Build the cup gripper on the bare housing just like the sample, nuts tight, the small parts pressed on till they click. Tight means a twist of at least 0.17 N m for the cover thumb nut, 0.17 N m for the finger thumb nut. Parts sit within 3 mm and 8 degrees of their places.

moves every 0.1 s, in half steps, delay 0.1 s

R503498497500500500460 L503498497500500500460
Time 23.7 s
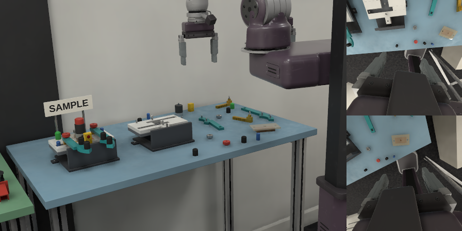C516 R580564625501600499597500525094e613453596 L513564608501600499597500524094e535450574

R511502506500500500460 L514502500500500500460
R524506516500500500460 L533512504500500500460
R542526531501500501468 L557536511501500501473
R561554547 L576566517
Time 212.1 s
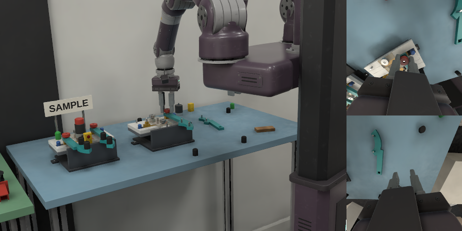C516 R551608680500600500572500569032e563486656 L484614647500600500592500460023e500507600

L500498497501616501500
L500498497501614501500
L500498497501614501500
L500498497499614501500
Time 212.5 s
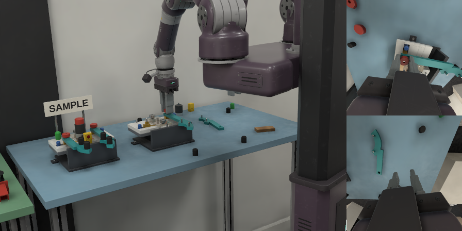C516 R551608680500600500572500569032e563486656 L484614647500600500542500409023e500507600

L500496497499614501500
L500496497501614501500
L499496499501614501500
L500498497501612501500
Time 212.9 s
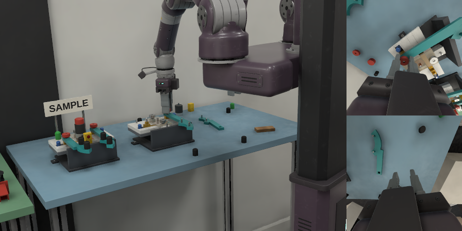C516 R551608680500600500572500569032e563486656 L484614647500600500460500408023e500507600

L500498497500606500500
L500496497500566500500
L500498497500526500500
L500498497
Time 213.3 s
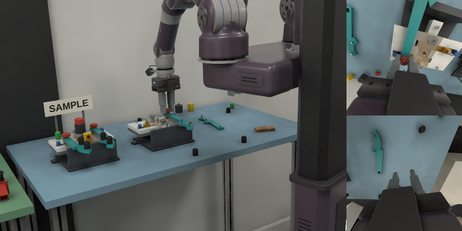C516 R551608680500600500572500569032e563486656 L484614647500600500415500447023e500507600

hold
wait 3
L501496496
hold
L500496497
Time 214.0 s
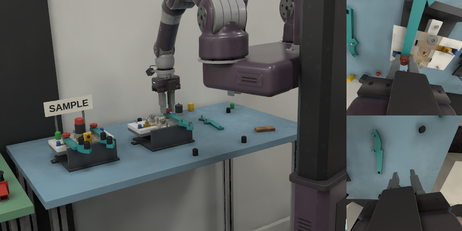C516 R551608680500600500572500569032e563486656 L484614647500600500415500448023e500507600

hold
hold
L500496497501500501514
L500496497501500501509
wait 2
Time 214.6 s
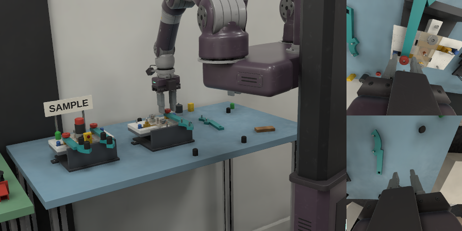C516 R551608680500600500572500569032e563486656 L484614647500600500415500447032e500506600

L500498497500476500500
L500498497500432500500
L500498497501398499500
L500498497501388499500
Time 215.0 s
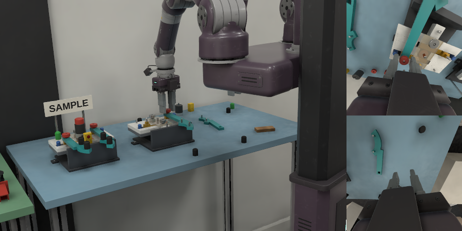C516 R551608680500600500572500569032e563486656 L484614647500600500429500430032e500507600

L499498496501386499500
L500498497501386499500
L499498499500386497500
L499498499499386499500
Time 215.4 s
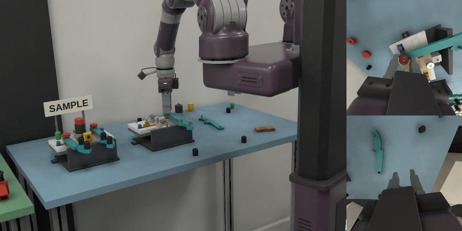C516 R551608680500600500572500569032e563486656 L484614647500600501513501401032e500506600

L500498497500386500500
L501500496501386499500
L501500496501386499500
L500498497501386499500
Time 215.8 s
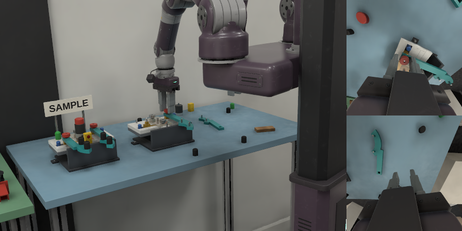C516 R551608680500600500572500569032e563486656 L484614647500600500583500444032e500506600

L500498497501386499500
L500498497500386497500
L500498497500388497500
L500498497501386499500
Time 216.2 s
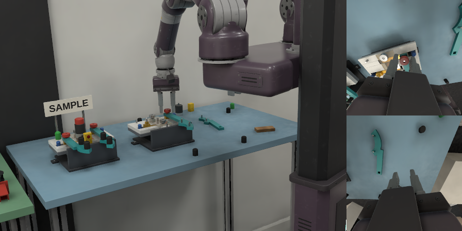C516 R551608680500600500572500569032e563486656 L484614647500600500597500523032e500507601

L500498497501386499500
L500498497501388499500
L500498497501388499500
L501498496501386499500
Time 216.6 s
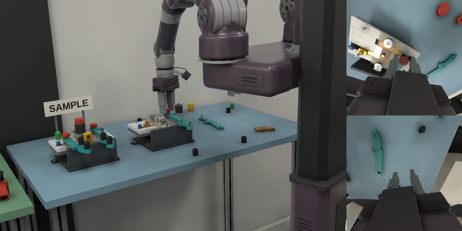C516 R551608680500600500572500569032e563486656 L484614647500600500557500582032e500506601

L500498497500386497500
L500498497500384497500
L500498497501386499500
L500498497500388500500
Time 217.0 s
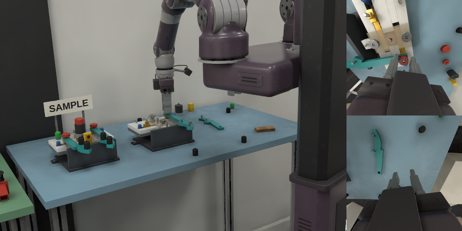C516 R551608680500600500572500569032e563486656 L484614647500600500467500594032e500506601

L500498497500386500500
L500498497501386499500
L500498497501386499500
L500498497501386499500
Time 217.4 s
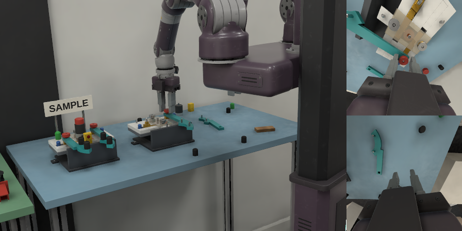C516 R551608680500600500572500569032e563486656 L484614647500600500413500549032e500506601

L500498497500412500500
L501498496500456500500
hold
L500498497
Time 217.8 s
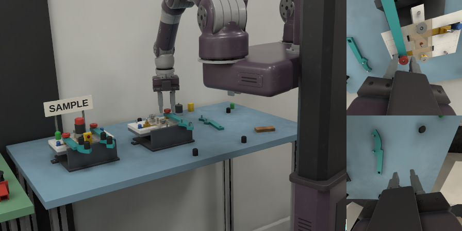C516 R551608680500600500572500569032e563486656 L484614647500600500401500489032e500506601

hold
L500498497500500500467
hold
hold
hold
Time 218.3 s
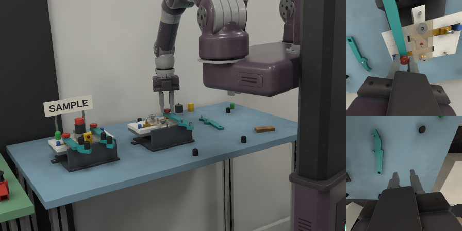C516 R551608680500600500572500569032e563486656 L484614647500600500401500489024e500506601

L500498497500524500500
L500498497501568501500
L500498497501602501500
L500498497499614501500
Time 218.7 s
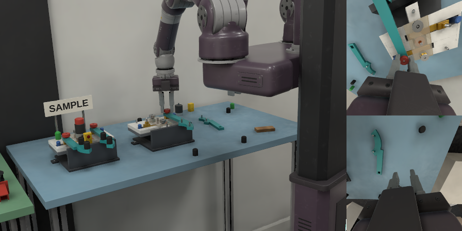C516 R551608680500600500572500569032e563486656 L484614647500600500402500522024e500506601

L500498497499614501500
L499498499499614501500
L499498499501614501500
L500498497501614501500
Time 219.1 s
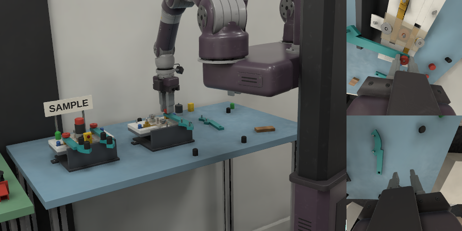C516 R551608680500600500572500569032e563486656 L484614647500600500451500587024e500506601

L500498497500612503500
L500498497499612501500
L499498499499614501500
L499498499500614503500
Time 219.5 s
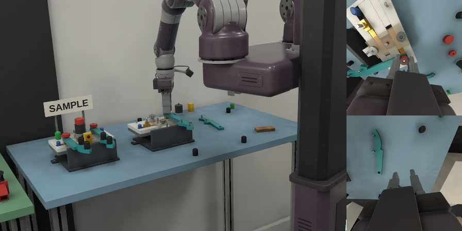C516 R551608680500600500572500569032e563486656 L484614647500600500530500595024e500506601

L500498497500614503500
L500498497500616503500
L500498497499614501500
L499500499499614501500
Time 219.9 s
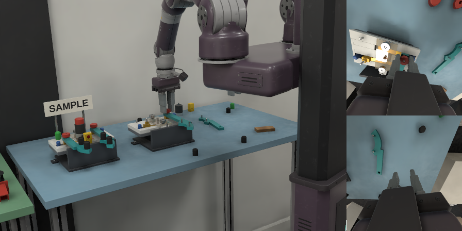C516 R551608680500600500572500569032e563486656 L484614647500600500586500550024e500506601

L500500497500614500500
L500500497501612501500
L500500497500612503500
L500500497500614503500
